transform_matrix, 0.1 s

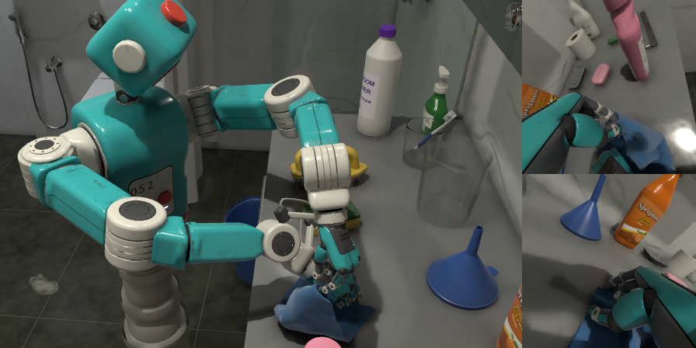R 444 140 13, 0 40 -92, 95 29 13, 16, tips 10 13 82, 10 50 83, 4 29 48, -7 26 43, -14 26 39. L 474 42 125, -18 -27 -95, -98 0 18, 0, tips 8 -26 81, 11 -36 82, 4 -30 42, -6 -28 37, -14 -28 34. Camera 789 -336 654, -62 53 -58, 65 76 1
right matrix: -0.321 0.947 0.005 0.444 0.869 0.292 0.399 0.140 0.377 0.132 -0.917 0.013; gripper: 0.016; thumb: 0.010 0.013 0.082; index: 0.010 0.050 0.083; middle: 0.004 0.029 0.048; ring: -0.007 0.026 0.043; little: -0.014 0.026 0.039
left matrix: 0.048 -0.983 -0.178 0.474 -0.964 0.001 -0.265 0.042 0.261 0.185 -0.948 0.125; gripper: 0.000; thumb: 0.008 -0.026 0.081; index: 0.011 -0.036 0.082; middle: 0.004 -0.030 0.042; ring: -0.006 -0.028 0.037; little: -0.014 -0.028 0.034

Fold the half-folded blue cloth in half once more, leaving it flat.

right matrix: -0.320 0.947 0.005 0.442 0.869 0.292 0.399 0.139 0.377 0.132 -0.917 0.018; gripper: 0.020; thumb: 0.010 0.009 0.082; index: 0.010 0.051 0.083; ring: -0.007 0.027 0.043
left matrix: 0.048 -0.983 -0.179 0.474 -0.964 0.001 -0.265 0.041 0.261 0.185 -0.948 0.125; thumb: 0.012 -0.039 0.076; index: 0.012 -0.026 0.077
